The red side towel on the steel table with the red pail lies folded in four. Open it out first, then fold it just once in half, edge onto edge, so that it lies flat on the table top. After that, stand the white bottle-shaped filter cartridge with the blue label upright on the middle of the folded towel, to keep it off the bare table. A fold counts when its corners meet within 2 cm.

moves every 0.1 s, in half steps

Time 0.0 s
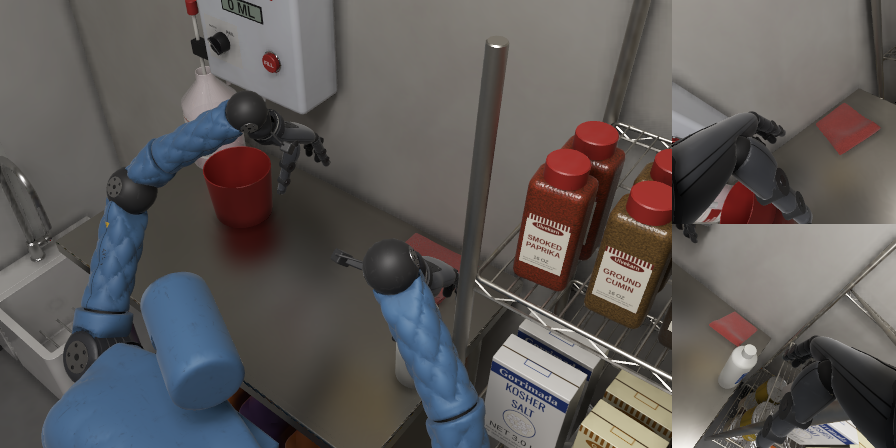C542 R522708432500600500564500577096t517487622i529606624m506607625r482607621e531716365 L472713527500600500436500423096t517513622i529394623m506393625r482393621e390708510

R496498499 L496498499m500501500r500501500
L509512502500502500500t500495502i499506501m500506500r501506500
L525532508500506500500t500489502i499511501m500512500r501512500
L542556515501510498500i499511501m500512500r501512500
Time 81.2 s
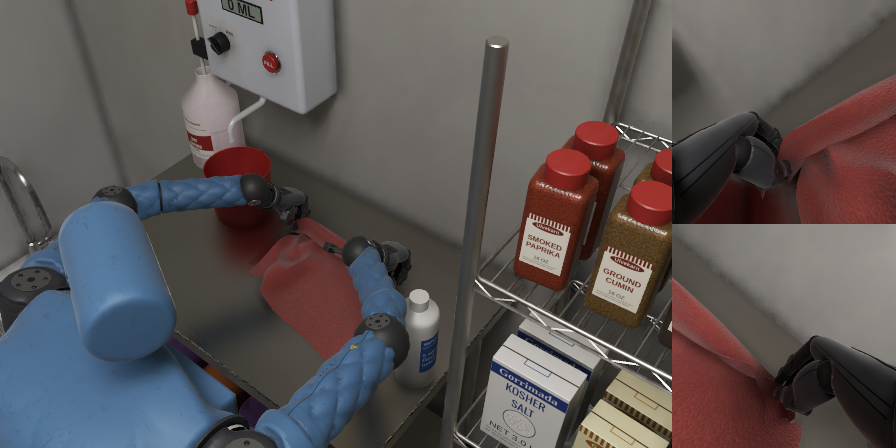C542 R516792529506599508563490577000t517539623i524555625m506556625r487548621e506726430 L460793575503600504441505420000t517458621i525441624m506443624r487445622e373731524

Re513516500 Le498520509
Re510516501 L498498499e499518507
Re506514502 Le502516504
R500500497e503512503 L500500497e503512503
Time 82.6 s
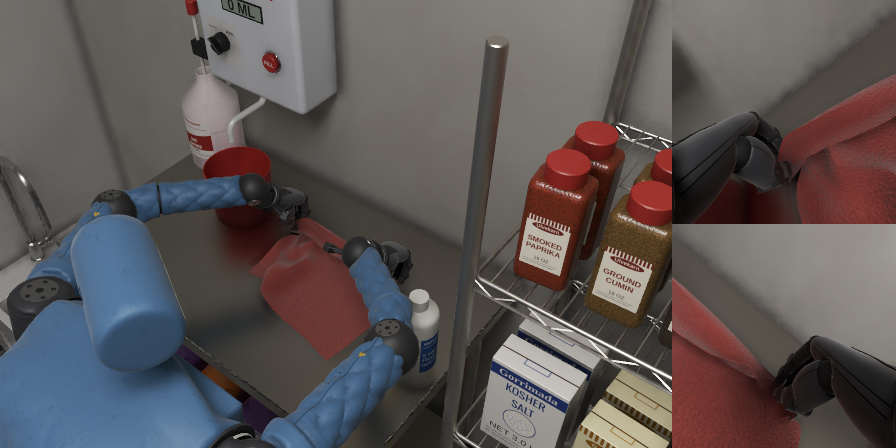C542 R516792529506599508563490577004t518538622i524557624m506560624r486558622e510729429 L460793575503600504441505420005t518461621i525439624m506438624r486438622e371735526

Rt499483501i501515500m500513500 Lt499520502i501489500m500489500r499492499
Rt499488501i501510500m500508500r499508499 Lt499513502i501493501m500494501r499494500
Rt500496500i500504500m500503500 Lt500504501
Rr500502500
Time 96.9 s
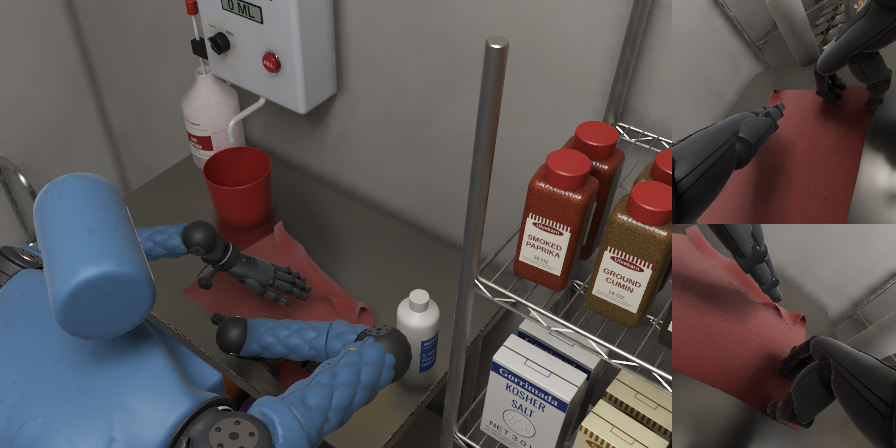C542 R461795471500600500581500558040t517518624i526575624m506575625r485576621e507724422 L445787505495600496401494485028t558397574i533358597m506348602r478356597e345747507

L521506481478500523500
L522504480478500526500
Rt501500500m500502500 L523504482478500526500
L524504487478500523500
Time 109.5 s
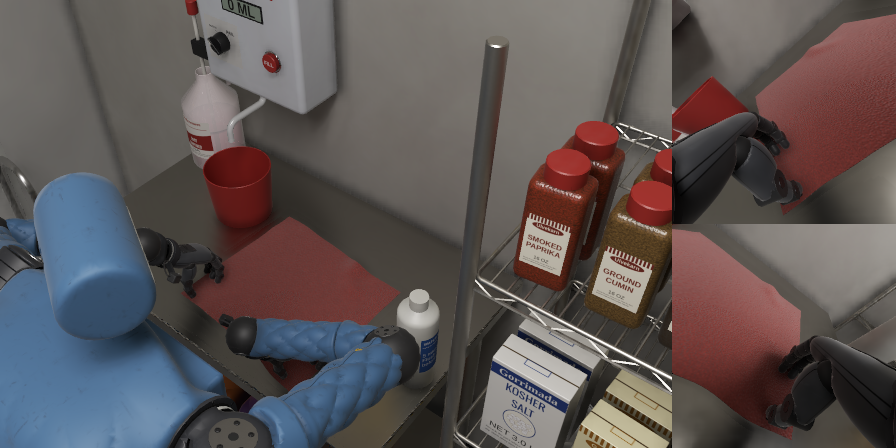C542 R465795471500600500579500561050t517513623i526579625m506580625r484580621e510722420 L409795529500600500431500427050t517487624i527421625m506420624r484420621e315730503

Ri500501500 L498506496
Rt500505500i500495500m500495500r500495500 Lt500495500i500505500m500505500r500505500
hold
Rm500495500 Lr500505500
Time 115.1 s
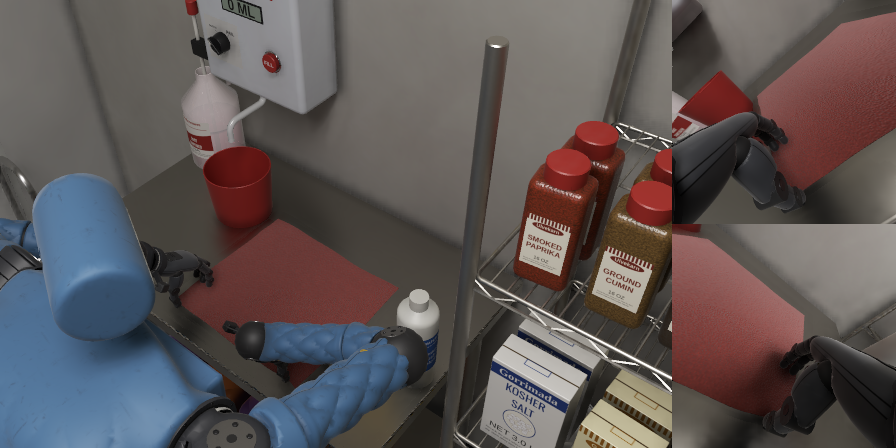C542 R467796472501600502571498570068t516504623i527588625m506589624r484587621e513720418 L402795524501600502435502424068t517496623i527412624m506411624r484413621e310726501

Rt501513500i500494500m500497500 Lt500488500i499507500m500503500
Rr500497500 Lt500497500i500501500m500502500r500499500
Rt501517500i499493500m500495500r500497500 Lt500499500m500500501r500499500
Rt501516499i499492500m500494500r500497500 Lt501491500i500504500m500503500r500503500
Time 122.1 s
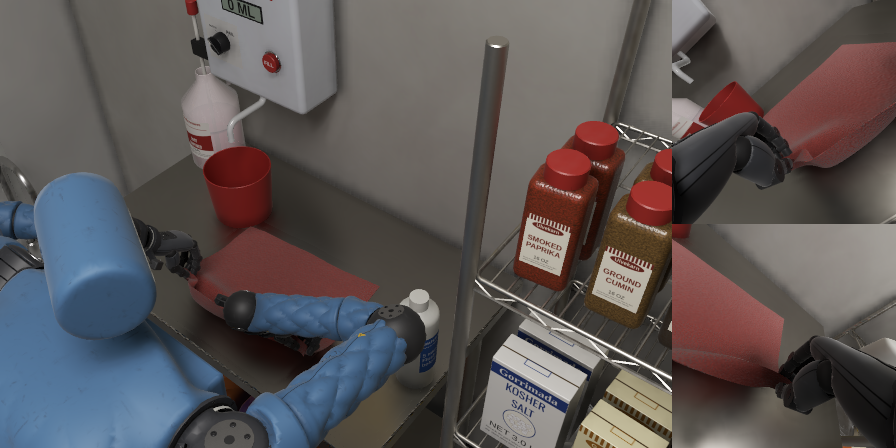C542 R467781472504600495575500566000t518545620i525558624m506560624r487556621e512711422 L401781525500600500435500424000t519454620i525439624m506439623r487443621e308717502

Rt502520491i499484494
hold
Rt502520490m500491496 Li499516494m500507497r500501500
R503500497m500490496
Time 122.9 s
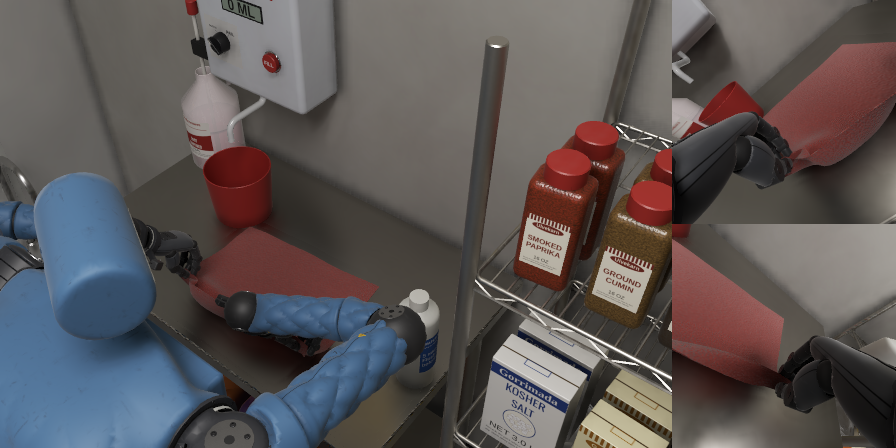C542 R467781472504600495575500566000t518545621i525558624m506560624r487556621e512711422 L401781525500600500435500424000t519454620i525439624m506440624r487444621e308717502

hold
hold
R491500489 L493498489
R483500480 L489498483
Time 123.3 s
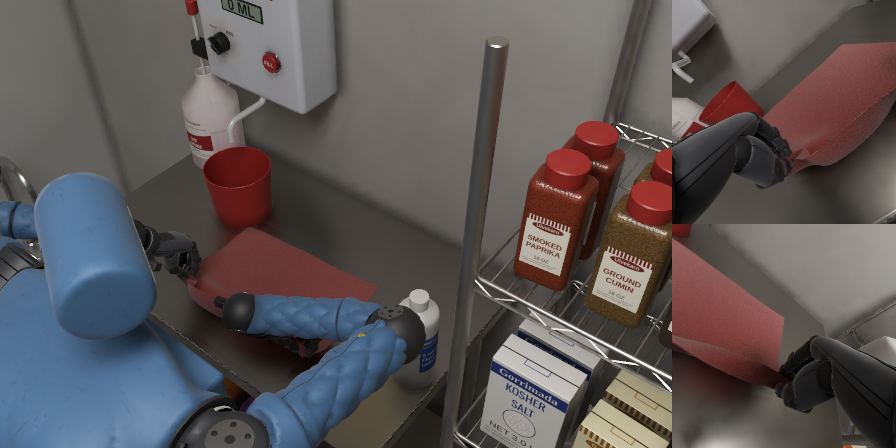C542 R466781471504600495575500566000t518545621i525558624m506560624r487555622e512711422 L400781523500600500435500424000t519454620i525439624m506440624r487444621e308717502

R478500476 L485498480
R478502476 L485498480
R480502478 L487500481
R481502479 L489500483
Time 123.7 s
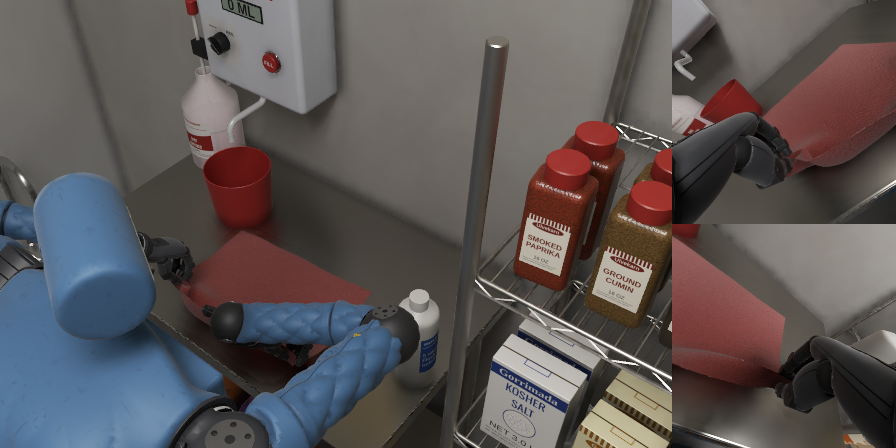C542 R461782467504600495575500566000t518545621i525558624m506560624r487555622e510713423 L398781520500600500435500424000t519454620i525439624m506440624r487444621e305713501

R490500487 L493498489t500494497i500506498m500498500r499492501
R498498493 Lt498521503i501486501m500482501r498480502
Lt498538504i502474501m500476501r497470500
Lt499543503i503471501m500479501r498477500
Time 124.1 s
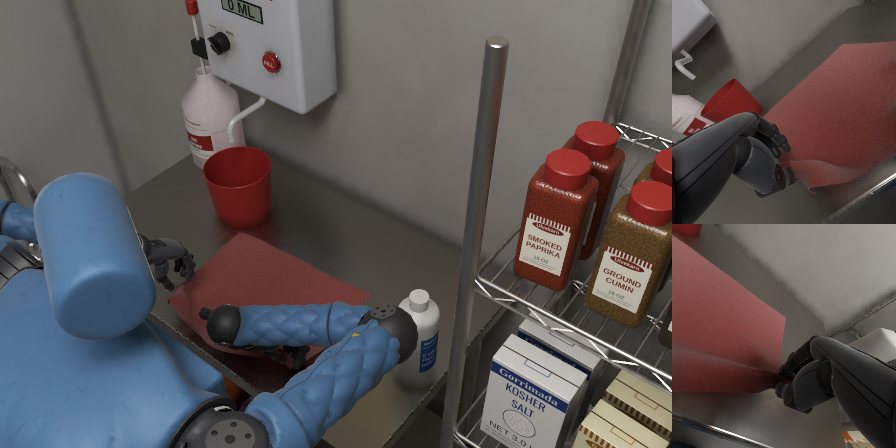C542 R460782466504600495575500566000t518545621i525558624m506560624r487555622e509713424 L397781519500600500435500424039t517478624i526422626m506421625r485421622e305712500

Lt500528500i502482499m500484499r499487499
Lt500512499r499493499
hold
Lm500498500
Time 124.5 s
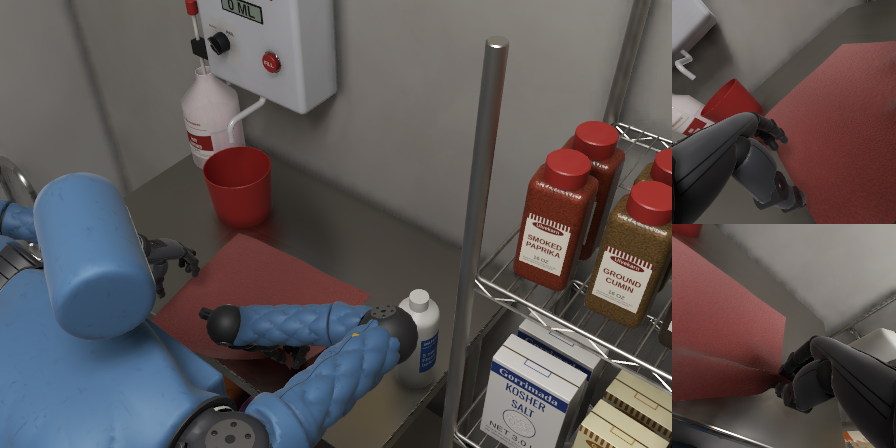C542 R460782466504600495575500566000t518545621i525558624m506560624r487555622e509713424 L397781519500600500435500424070t517497624i528410624m506410624r484410621e305712500

hold
hold
hold
hold
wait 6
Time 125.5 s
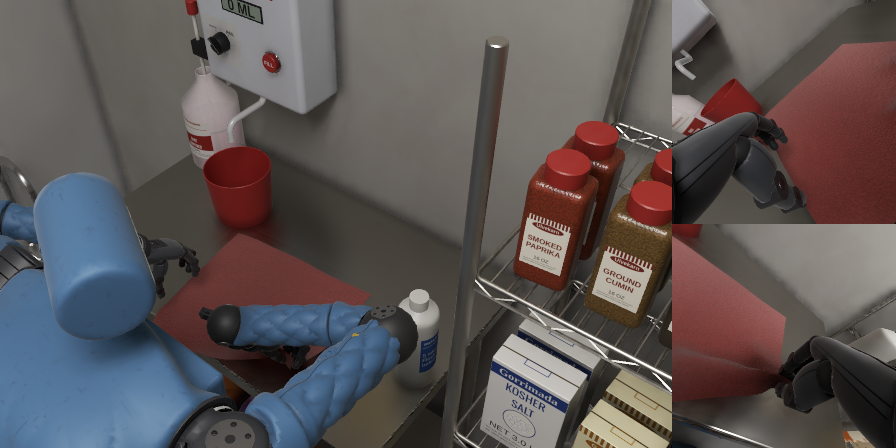C542 R460782466504600495575500566000t518545621i525558624m506560624r487555622e509713424 L397781519500600500435500424071t517497624i528410624m506409624r484410621e305712500

L500498494501502498500
L494502485506510492500
L489506473514520486500
L487508463517526483500
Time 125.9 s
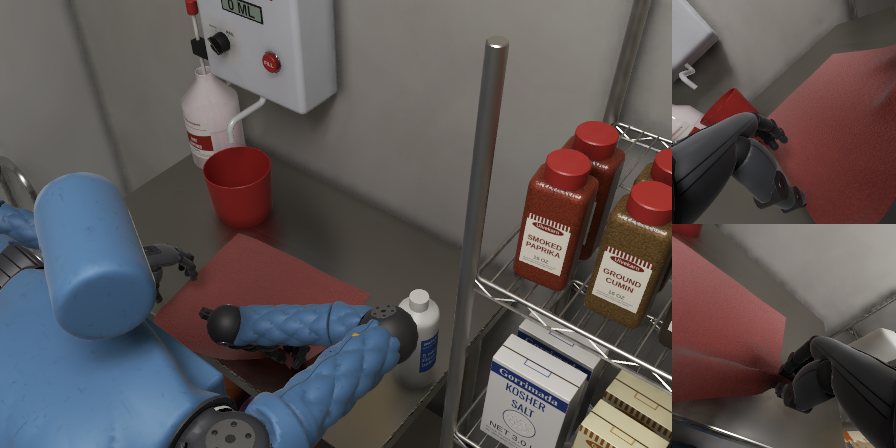C542 R460782466504600495575500566000t518545621i525558624m506560624r487555622e509713424 L396782517506600505430508429071t517497624i528410624m506409624r484410621e303707499

L485508462515526482500
L487508463514524480500
L487510466515524482500
L484512466515518482500
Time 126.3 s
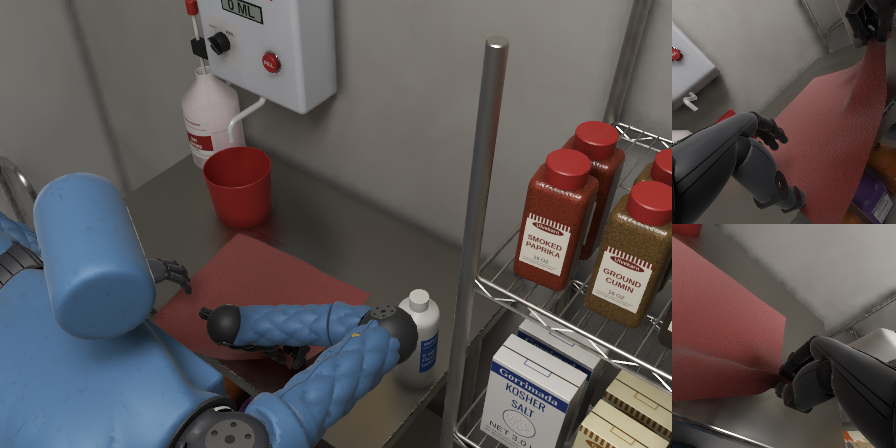C542 R460782466504600495575500566000t518545621i525558624m506560624r487555622e509713424 L393785508523596515419528448071t517497624i528410624m506409624r484410621e300699497

L483514467514512480500
L484516466515506476500
L484520460518502473500
L485526462518500473500
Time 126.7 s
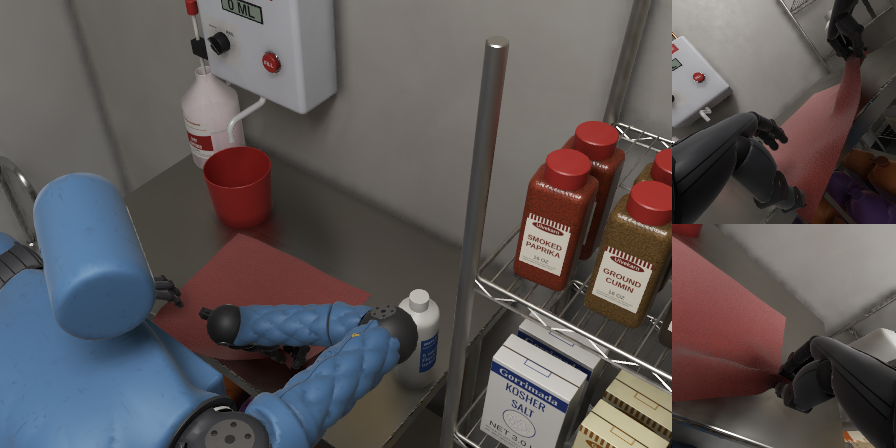C542 R460782466504600495575500566000t518545621i525558624m506560624r487555622e509713424 L390790501541588525425548455071t517497624i528410624m506409624r484410621e300703496

L489536470515498476500
L495546481510496482500
L501552490507494488500
L512540502506494492500
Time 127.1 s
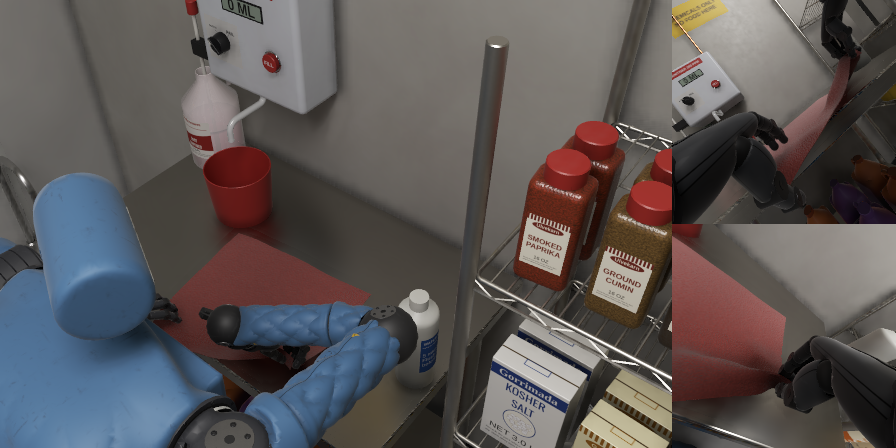C542 R460782466504600495575500566000t518545621i525558624m506560624r487555622e509713424 L389800498551579533433561457071t517497624i528410624m506409624r484410621e300719494

L524518512
L530498520
L529486522
L521476512
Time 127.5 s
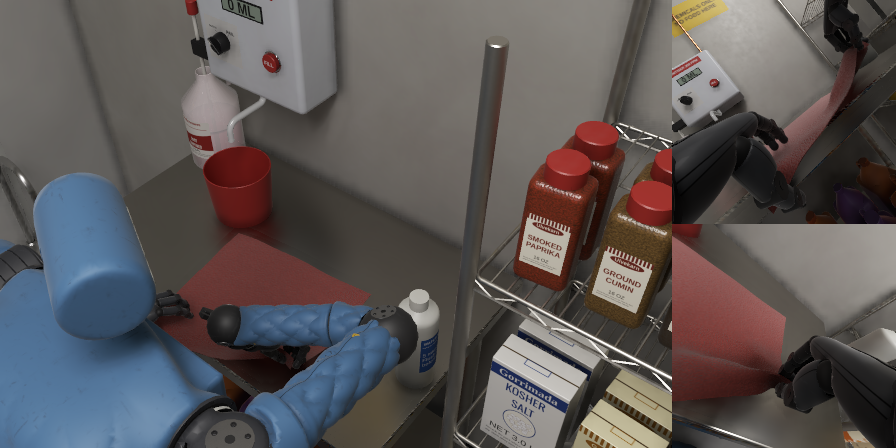C542 R460782466504600495575500566000t518545621i525558624m506560624r487555622e509713424 L395800503551579534434562457071t517497624i528410624m506409624r484410621e302724493

L509466505
L501460498
L500458497
L503460500
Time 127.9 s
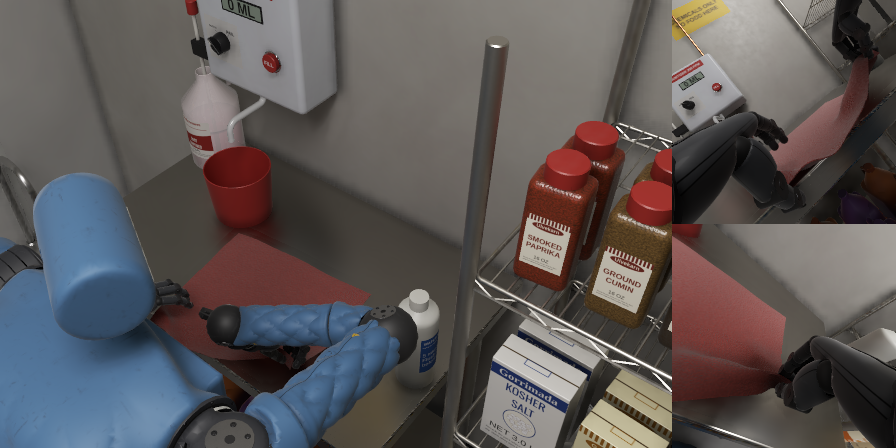C542 R460782466504600495575500566000t518545621i525558624m506560624r487555622e509713424 L396792503551579534434561457071t517497624i528410624m506409624r484410621e301718495

L506464502499498502500
L509468508495496506500
L514476514493494512500
L514484512494496510500
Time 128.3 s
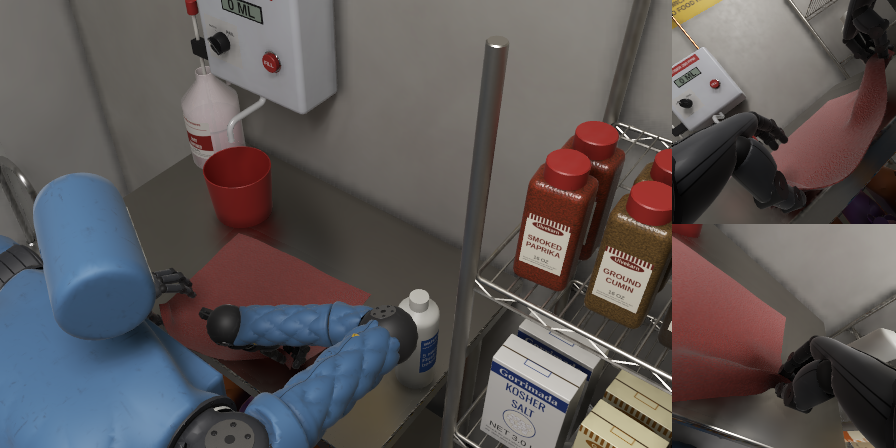C542 R460782466504600495575500566000t518545621i525558624m506560624r487555622e509713424 L398787506546583532432556452071t517497624i528410624m506409624r484410621e301713496

L506492505
L501496498
hold
hold
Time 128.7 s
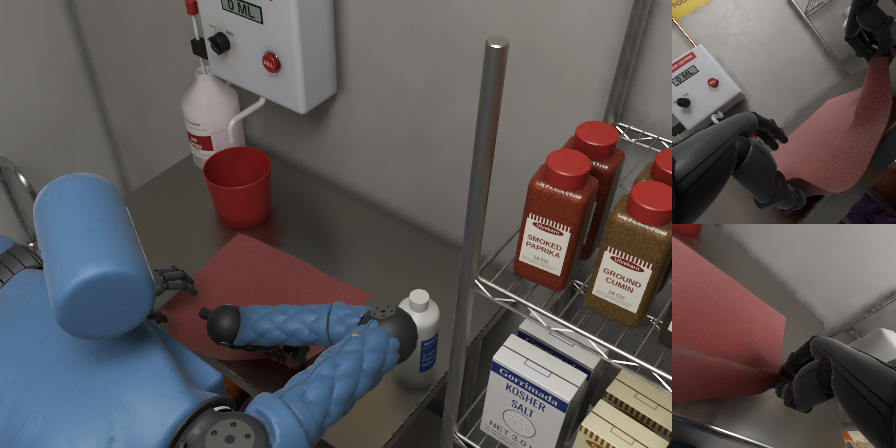C542 R460782466504600495575500566000t518545621i525558624m506560624r487555622e509713424 L399786506544584532432554452071t517497624i528410624m506409624r484410621e301712496

hold
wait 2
L498500496i500502500r500504500
L497500495t500494500i500505500m500502500r501506500
L497500495t500498500i500504500r500502500
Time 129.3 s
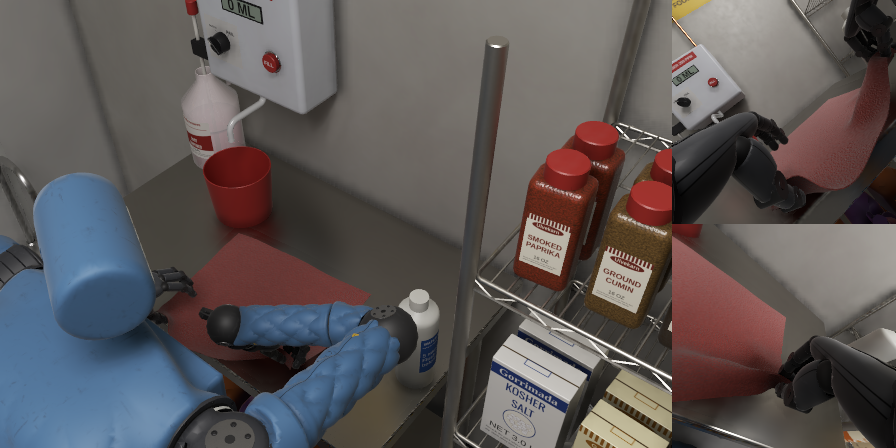C542 R460782466504600495575500566000t518545621i525558624m506560624r487555622e509713424 L398786506544584532432555451069t517496624i527412624m506410624r484413621e301712496

L497500495t500495500i499506500m500505500r500505500
L497502495t500496500i500505500m500505500
L495502496i499506500m500505500r500505500
L495500496t500496500i500505500m500505500r500505500
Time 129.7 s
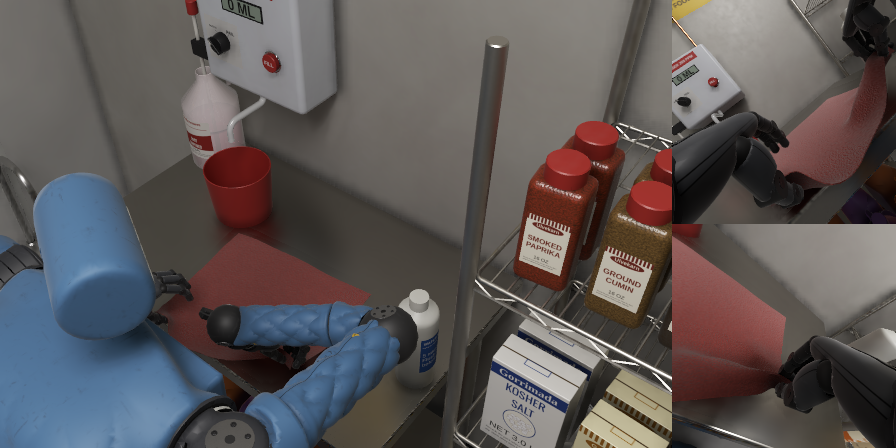C542 R460782466504600495575500566000t518545621i525558624m506560624r487555622e509713424 L397787506544584532432555452056t517490624i527419624m506416624r484418621e301712496

L497500495t500496500i499505500m500505500r500505500
L495500493t500496500i500504500m500505500r500505500
L495500493t500496500i500505500m500505500r500505500
L497500495t500496500m500505500r500504500
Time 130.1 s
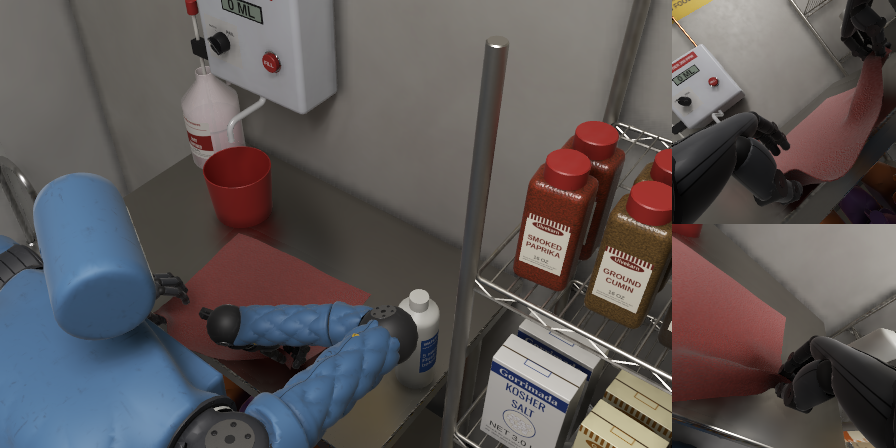C542 R460782466504600495575500566000t518545621i525558624m506560624r487555622e509713424 L396788505544584532432555452046t517486624i526425624m506422624r485424621e301712496

L497502495t500494500i500504500m500505500r500505500
L497502495t500496500i500504500m500505500r500504500
L497500495t500494500i500504500m500505500r500505500
L495500496i500504500m500505500r500504500
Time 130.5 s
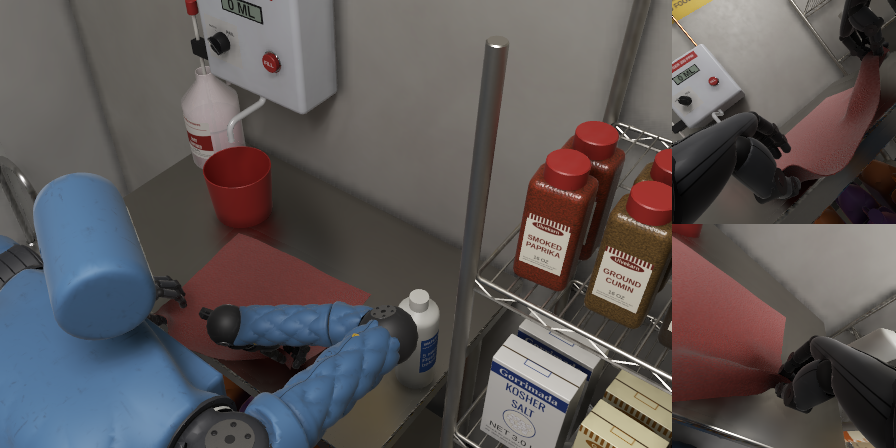C542 R460782466504600495575500566000t518545621i525558624m506560624r487555622e509713424 L395789504544584532432555451035t517480624i526429624m506428624r485430621e301712496

L495500496t500493500i500504500m500505500r500505500
L497500495t500496500i500504500m500505500r500504500
L497500495t500495500i500504500m500505500r500505500
L497502495t500495500i500504500m500505500r500504500
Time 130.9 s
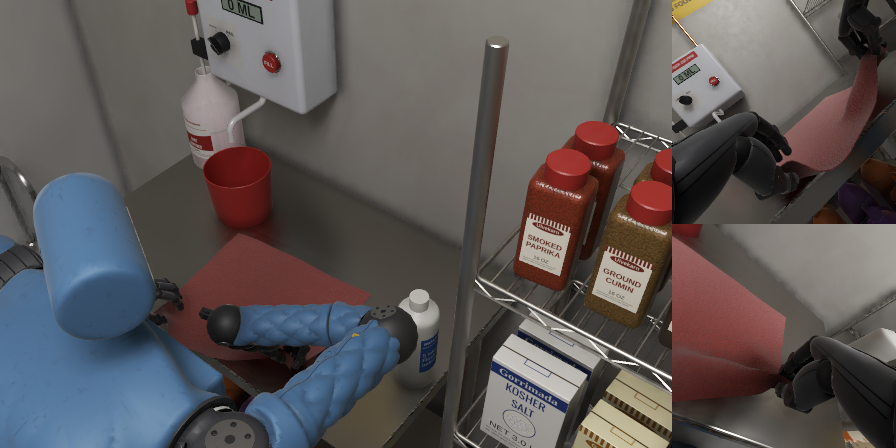C542 R460782466504600495575500566000t518545621i525558624m506560624r487555622e509713424 L395790504544584532432555452024t517475624i525434624m506434624r486435621e300712496

L497502495i500504500m500505500r500505500
L497500495t500495500i500504500m500505500r500504500
L497500495t500495500i500504500m500505500r500505500
L497500495t500495500i500504500m500505500r500504500
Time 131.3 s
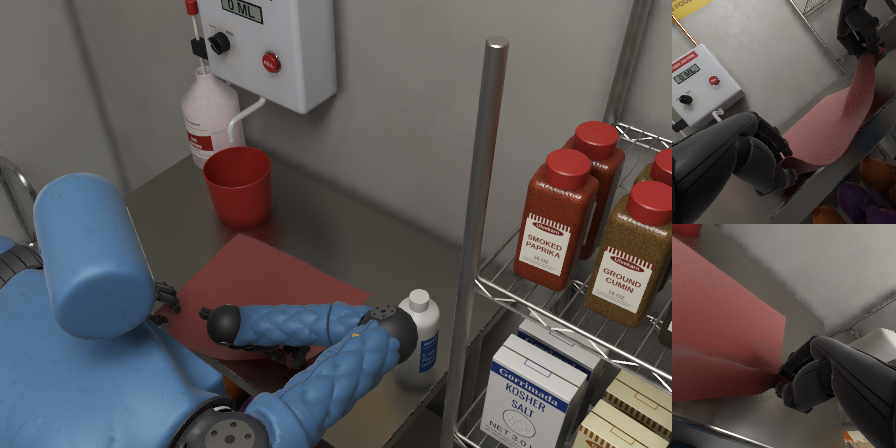C542 R460782466504600495575500566000t518545621i525558624m506560624r487555622e509713424 L394790503544584532432555452013t517469624i525439624m506440625r486440621e300713496

L497500495t500495500i500504500m500504500r500503500
L497500495i500502500m500501500r500502500
Lt500492498i500504499m500502499r500505500
Lt500498500i500501500m500501500r500501500
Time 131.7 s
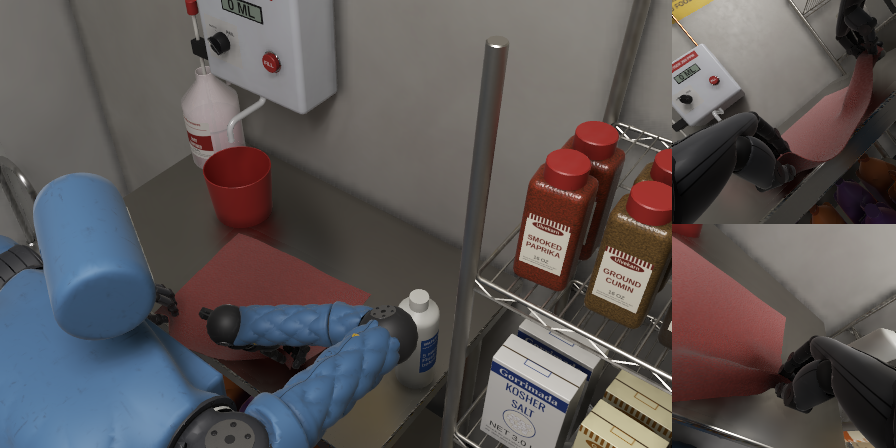C542 R460782466504600495575500566000t518545621i525558624m506560624r487555622e509713424 L393791503544584532432555452003t517463623i524443624m506443624r487444621e300713495

Lt500495499i500502500r500504500
Lt501488496i500506498m500504499
Lt500497500i500503500m500504500r500505500
Lt500498501i500503501m500505500r501506500
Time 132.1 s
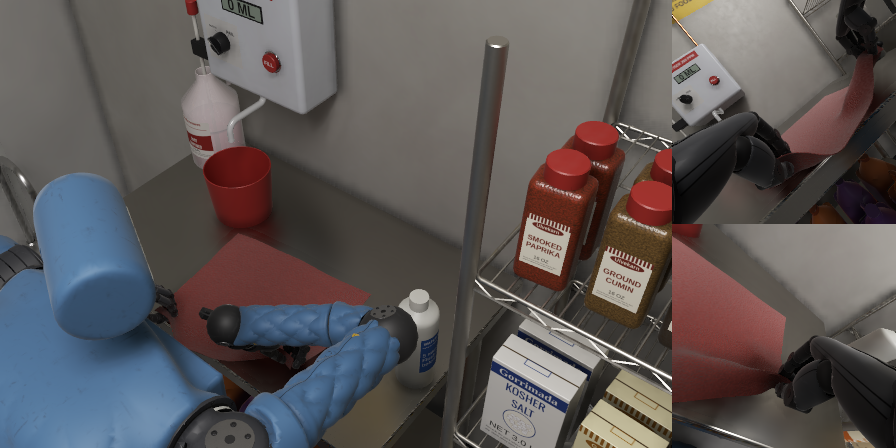C542 R460782466504600495575500566000t518545621i525558624m506560624r487555622e509713424 L393791503544584532432555451000t517460623i524444624m506445625r487448621e300713495

Lt500503501i500498501
Li500498500m500506500
Lm500506499
Lt501487496i499509497m500503498
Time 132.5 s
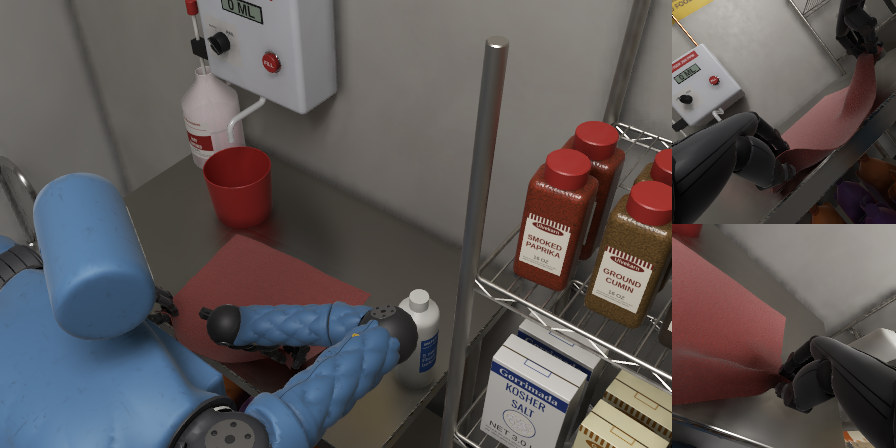C542 R460782466504600495575500566000t518545621i525558624m506560624r487555622e509713424 L393791503544584532432555452001t517464624i524442625m506450625r487452621e300713495

Lt503475491i499516495m500505496
Lt504467484i498520492m500507494
Lt504469485
hold
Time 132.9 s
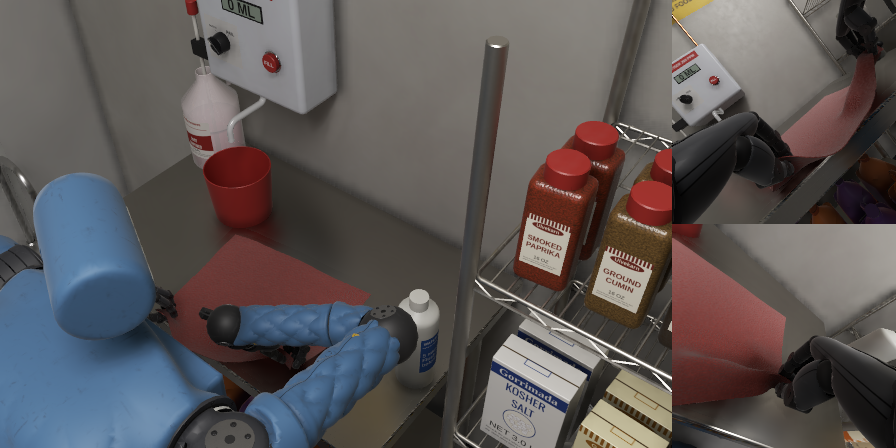C542 R460782466504600495575500566000t518545621i525558624m506560624r487555622e509713424 L393791503544584532432555452000t517460623i524446625m506447625r487452621e300713495

hold
Lm500510495
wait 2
R500498497 L508486515493500512500
R500498497498500499500 L518474531485502524500
L521470531484504526500
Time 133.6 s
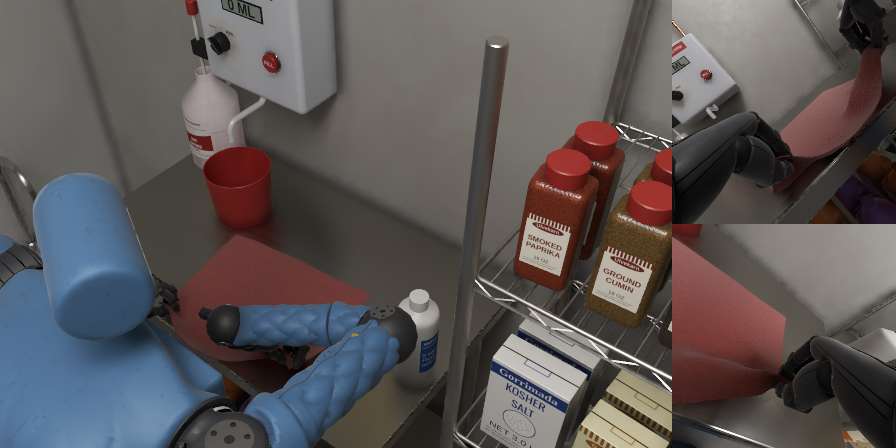C542 R460782466505600495575500566000t518545621i525558624m506560624r487555622e509713424 L395789507537589527427545449000t517460623i524446625m506447625r487452621e300708497

R498498499499502502500 L518470525484506523500
L516470524485504521500
R497496497 L515468523486502520500
R498494499498502499500 L513466522487502518500
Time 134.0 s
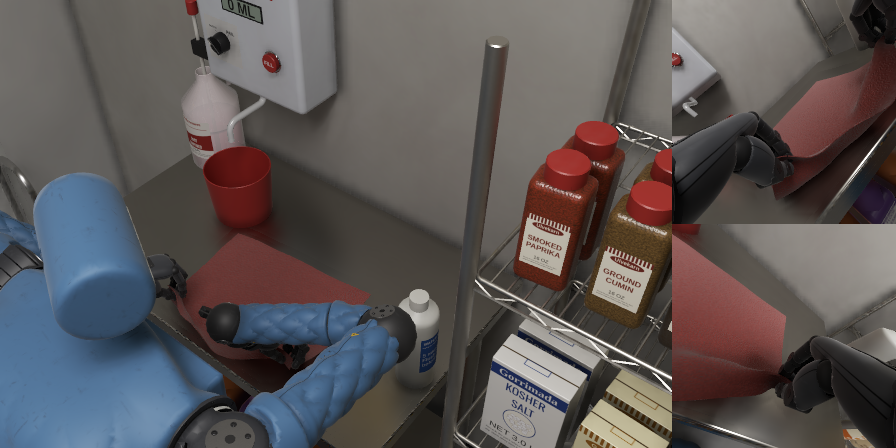C542 R460782466504600494575501566000t518545621i525558624m506560624r487555622e509714424 L398783512522596515419526447000t517460623i524446625m506447625r487452621e301703498

R498490499 L513460522487500518500
R497482500497502500500 L512450523487498518500
R497476500496502502500 L512440520487496518500
R497458500497502500500 L512428520489496519500
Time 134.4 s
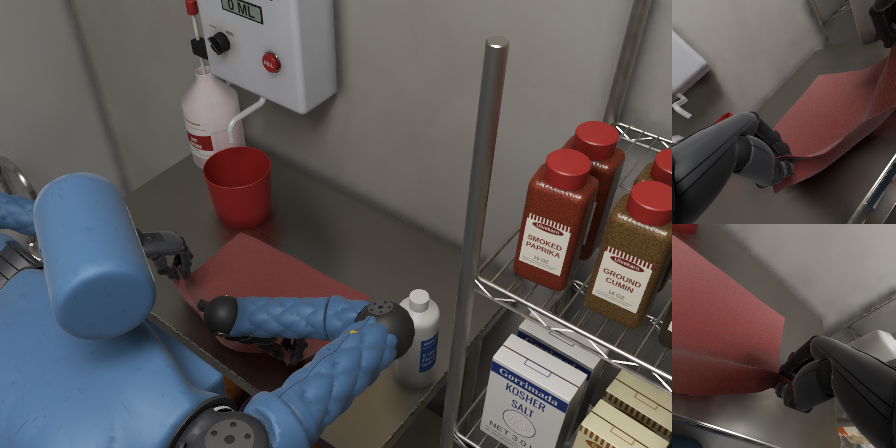C542 R459779466504600491576503564000t518545621i525558624m506560624r487555622e508712425 L401772518508599506418510444000t517460623i524446625m506447625r487452621e302702499

R497436500497504500500e498450509 L510420522488496521500
R496420499494504500500e491410514 L509414518487496518500
R496414499494504500500e489400509 L507412511488496514500e528522523
R494412500494504500500e489404501 L502412504e524512518
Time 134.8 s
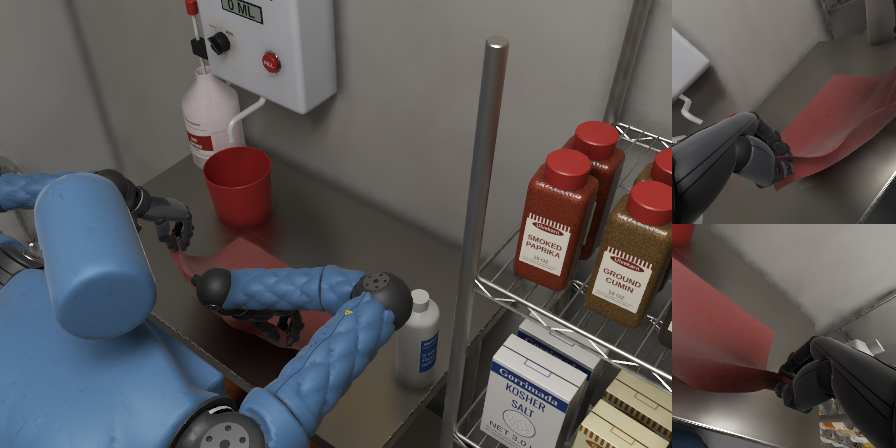C542 R458763467503599488578505562000t518545621i525558624m506560625r487555622e507695427 L402754522495600497419494442000t517460623i524446625m506447625r487452621e306707503

R496410499494504500500e484402494 L501410498497498503500e518504515
R497410497e486412488 L498412496499498502500
R500410497497502500500e491426482 L500410497
R501410498e491426477 L500412497500498500500
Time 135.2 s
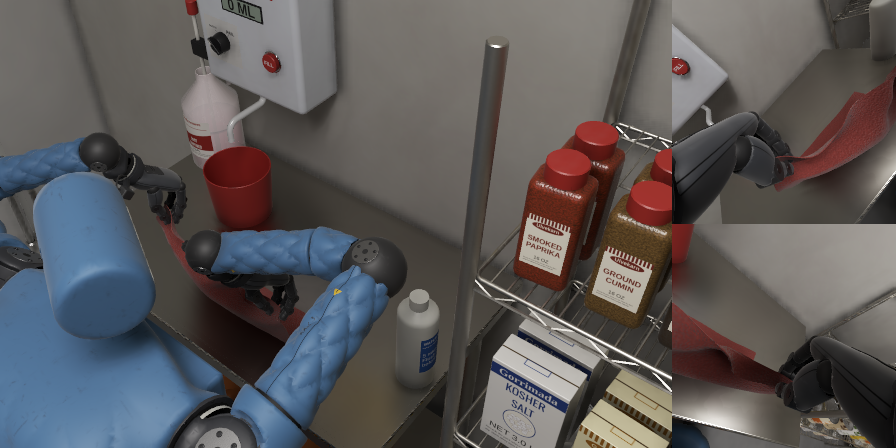C542 R457746467503599486579506561000t518545621i525558624m506560625r487555622e504676424 L402737523494600496420493441000t517460623i524446625m506447625r487452621e310706506

R501414498e489432475 L500414497
R500420497e488436474 L498418496500498500500
R500428497e486440473 L498428496
R501442496e490458478 L500442497502498501500
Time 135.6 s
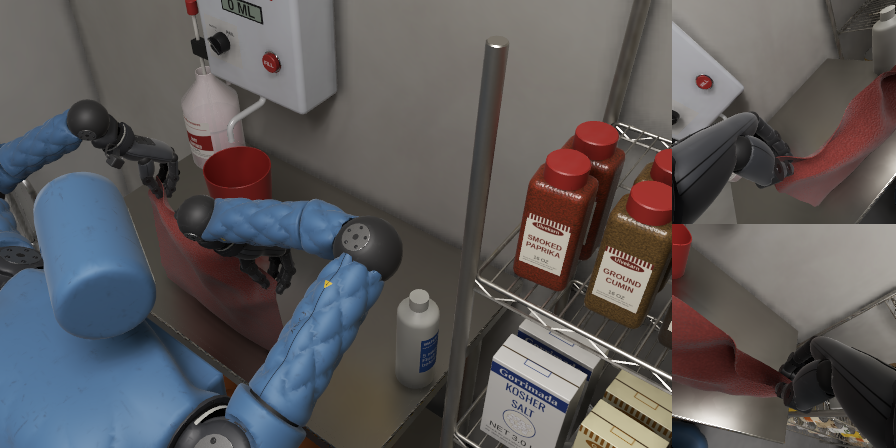C542 R457726467503599485580507560000t518545621i525558624m506560625r487555622e501661418 L402717522495600496420493440000t517460623i524446625m506447625r487452621e318707511

R501454496 L500454497
R503470497 L500470497
hold
L501496496
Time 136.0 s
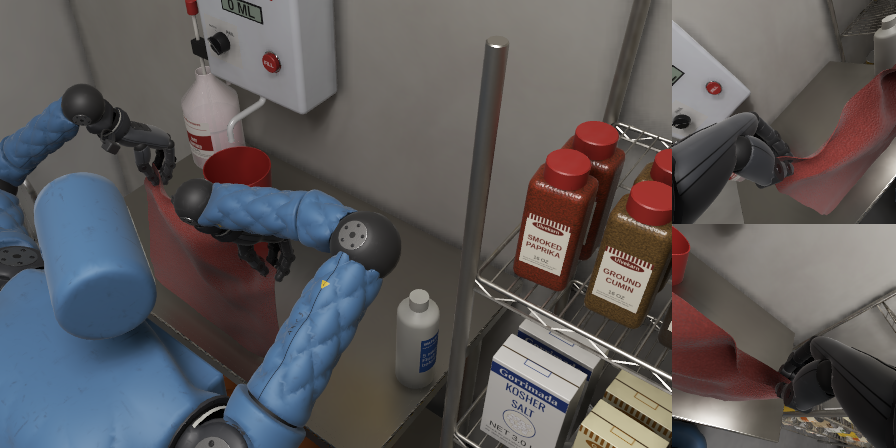C542 R458720467503599485580507560000t518545621i525558624m506560625r487555622e501657416 L401711523494600496421493439000t517460623i524446625m506447625r487452621e322706514

R498498496
hold
hold
hold
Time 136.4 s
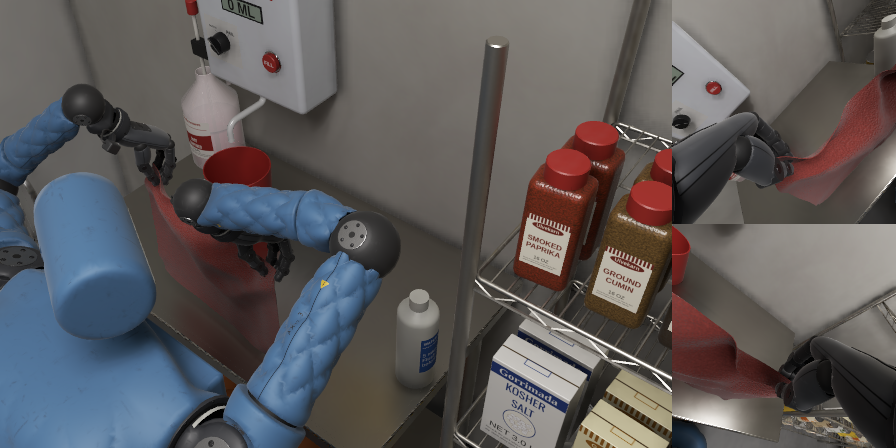C542 R457720467503599485580507560000t518545621i525558624m506560625r487555622e501657416 L401711523494600496421493439000t517460623i524446625m506447625r487452621e322706514

hold
hold
hold
hold
